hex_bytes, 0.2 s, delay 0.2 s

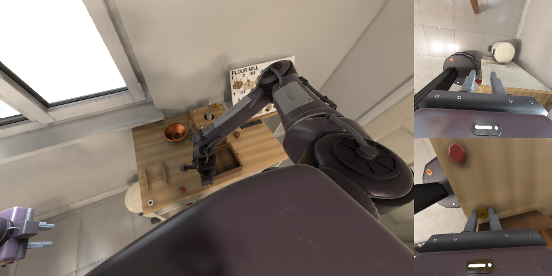R -6 705 239, 0 100 0, -16 0 99, 25. L -453 507 6, 0 100 1, -39 -1 92, 35. Base. Head -33 56. Camera 718, 0 83 56, 100 0 0

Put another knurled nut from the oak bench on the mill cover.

7FC83066C8037FB7C6E2A800800800800800800AF5800800800800800
